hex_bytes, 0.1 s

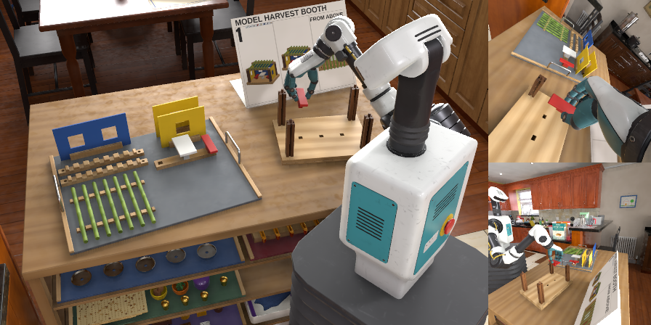R 152 903 1394, 0 100 -3, -99 0 -10, 19, tips 15 27 124, 21 61 126, 4 62 126, -12 61 122, -28 58 109. Base. Camera 1076, -1 64 77, 100 2 0

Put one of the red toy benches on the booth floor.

8007FE86E81580E7E5F41800800800800800800800800800800800800800800800800800800
